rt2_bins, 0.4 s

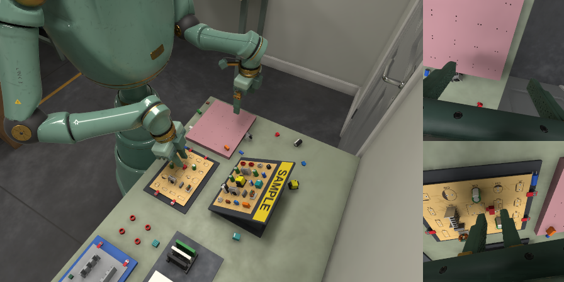R 322 -163 852, 28 12 -95, -17 98 7, 22. L 389 134 897, 0 0 -100, 0 100 0, 110. Base. Camera 650 -555 1585, -30 54 -79, 86 51 1

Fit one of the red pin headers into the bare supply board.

0 129 126 128 139 111 179 197 128 128 128 128 128 128 0 128 128 128
